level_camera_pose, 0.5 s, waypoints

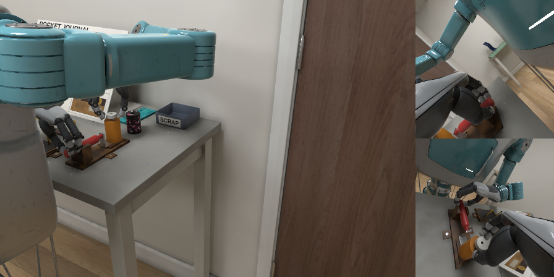R -255 382 913, -1 100 0, -98 -1 -17, 35, tips 15 21 124, 24 71 125, 7 72 125. L -334 429 783, 34 92 -19, -80 38 45, 16, tips 16 -33 123, 24 -64 125, 7 -65 124. Base. Camera 1277, 1 45 89, 100 -1 0
R436596478499600500402499483035t500500500i500500500m500500500 L416607446534592481420538545016t500500500i500500500m500500500 B500500500

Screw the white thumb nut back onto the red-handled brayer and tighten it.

R436596479500600500469500405026t500505500i500495500m500496500 L417607446534592481420538545001t502481493i498511497m499510496
